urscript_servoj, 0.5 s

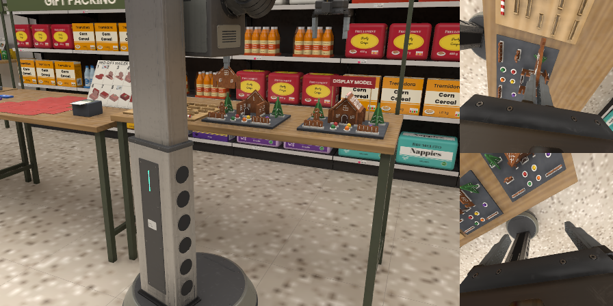R joints -30 141 33 126 -57 29 162, 422 -341 1246, 0 0 -100, 0 -100 0, 110. L joints 107 30 -116 109 -69 9 92, 502 225 1093, 0 0 -100, 97 26 0, 5. Torso joints 882. Base. Camera -988 -1056 1285, 73 62 -31, 65 -76 0
servoj([-0.5171, 2.4545, 0.5822, 2.1904, -0.9921, 0.5037, 2.8290]) # right
rq_move(0) # right
servoj([1.8728, 0.5203, -2.0257, 1.9033, -1.2057, 0.1503, 1.6141]) # left
rq_move(244) # left
set_torso([0.882])
set_base([0.000, 0.000, 0.0000])

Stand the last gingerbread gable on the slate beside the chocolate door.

servoj([-0.5149, 2.4537, 0.5821, 2.1895, -0.9929, 0.5067, 2.8275]) # right
servoj([1.8111, 0.2374, -1.9684, 1.7760, -1.1907, 0.1606, 1.7855]) # left
rq_move(255) # left
set_torso([0.881])
set_base([0.000, 0.000, -0.0003])
